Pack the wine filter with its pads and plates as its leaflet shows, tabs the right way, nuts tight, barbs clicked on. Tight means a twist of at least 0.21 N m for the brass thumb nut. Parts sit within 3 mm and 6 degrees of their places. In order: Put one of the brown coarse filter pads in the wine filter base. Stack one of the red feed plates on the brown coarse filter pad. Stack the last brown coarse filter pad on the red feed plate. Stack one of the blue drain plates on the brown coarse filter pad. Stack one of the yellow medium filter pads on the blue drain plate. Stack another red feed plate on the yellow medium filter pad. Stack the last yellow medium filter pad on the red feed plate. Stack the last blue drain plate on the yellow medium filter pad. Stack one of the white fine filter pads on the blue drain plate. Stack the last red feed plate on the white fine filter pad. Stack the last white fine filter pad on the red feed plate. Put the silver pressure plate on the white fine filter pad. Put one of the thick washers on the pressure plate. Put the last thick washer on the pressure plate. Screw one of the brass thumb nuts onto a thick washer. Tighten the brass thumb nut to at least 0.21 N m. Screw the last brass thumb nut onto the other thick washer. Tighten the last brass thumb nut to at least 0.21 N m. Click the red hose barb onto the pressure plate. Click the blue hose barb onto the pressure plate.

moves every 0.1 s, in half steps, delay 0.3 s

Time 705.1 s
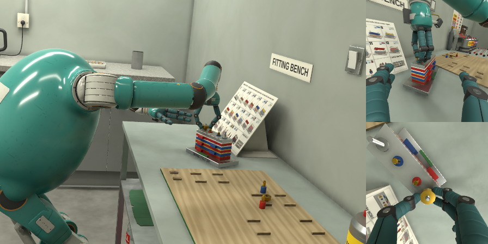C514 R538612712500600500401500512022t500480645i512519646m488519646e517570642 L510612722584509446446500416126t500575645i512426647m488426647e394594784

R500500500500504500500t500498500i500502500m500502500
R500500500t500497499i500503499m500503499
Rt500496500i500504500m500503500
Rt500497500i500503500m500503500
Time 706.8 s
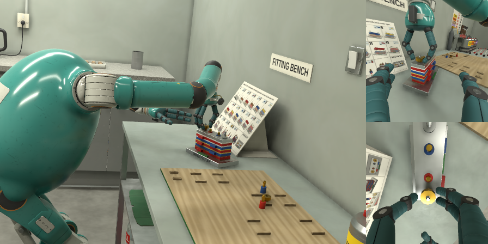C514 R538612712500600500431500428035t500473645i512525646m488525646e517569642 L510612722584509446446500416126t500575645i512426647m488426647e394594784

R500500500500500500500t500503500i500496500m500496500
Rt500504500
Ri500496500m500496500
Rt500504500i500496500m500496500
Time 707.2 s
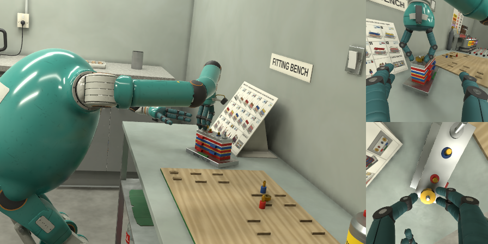C514 R537612712500600500453500412035t500473645i512525646m488525646e518568642 L510612722584509446446500416126t500575645i512426647m488426647e394594784

Rt500504500i500496500m500496500
Ri500501500m500496500
Rt500501500i500498500m500499500
Rt500504499i500495499m500497499
R502500501500508500500t500505498i500494498m500496498
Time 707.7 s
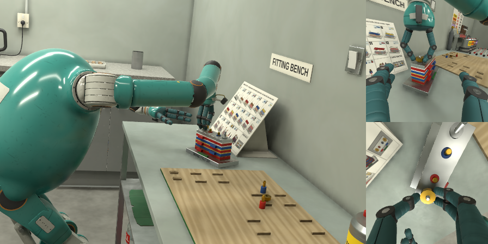C514 R537612712500600501453501412024t500479645i512521647m488520647e518568642 L510612722584509446446500416126t500575645i512426647m488426647e394594784

R503500499500544500500
R503500499500582500500t500506498i500494498m500495498
R501500498500600500500m500495499
R501500498500606500500
R501500498500606500500t500507498i500494499m500495499
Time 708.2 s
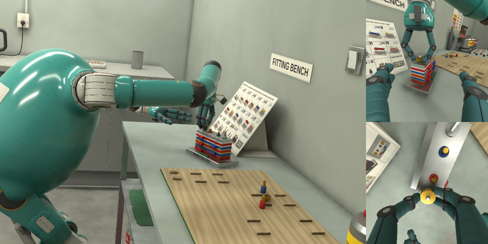C514 R538612712500600500441500419023t500480645i512520646m488519646e518569642 L510612722584509446446500416126t500575645i512426647m488426647e394594784

R501500498499606502500t500508498i500493499m500494499e501500498
R501500498499606502500i500493498m500493498
R501500498500598500500t500507498i500495498m500495498
R501500498500562500500t500502499i500498499m500498499
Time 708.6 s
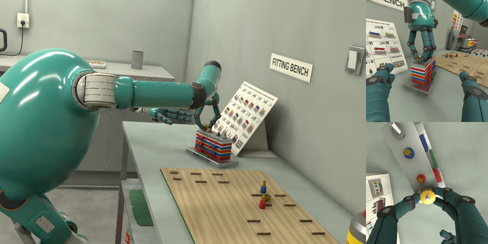C514 R538612712500600500402501482022t500480645i512520646m488519646e517570642 L510612722584509446446500416126t500575645i512426647m488426647e394594784

Rt500499500i500501500m500501500
R500500500500504500500t500497500i500502500m500502500
Rt500496500i500503500m500503500
Rt500496500i500504500m500504500
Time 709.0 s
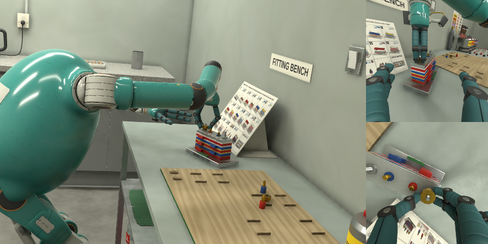C514 R538612712500600500411500546022t500480645i512520647m488519646e518571642 L510612722584509446446500416126t500575645i512426647m488426647e394594784

hold
Rm500503500
R500500500500492500500t500499500
R500500500500456500500t500499500i500501500
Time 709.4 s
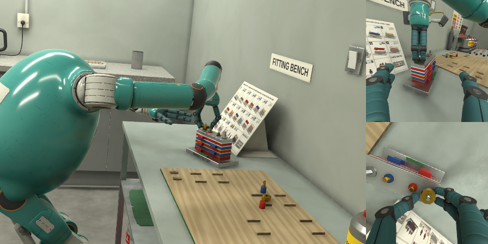C514 R538612712500600500412500547031t500475645i512524647m488523646e518571642 L510612722584509446446500416126t500575645i512426647m488426647e394594784

R499500502500418500500m500501500
R499500502500398500500t500499500
R499500502500394500500
R499500502500394500500
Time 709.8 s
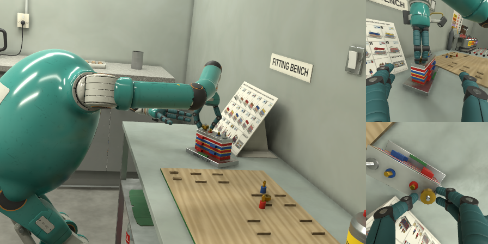C514 R538612712500600500404500527034t500474645i512525647m488525646e518571642 L510612722584509446446500416126t500575645i512426647m488426647e394595784

R499500502501394498500e501490496
R497500501501394498500
R500498500500402500500
R500500500500438500500
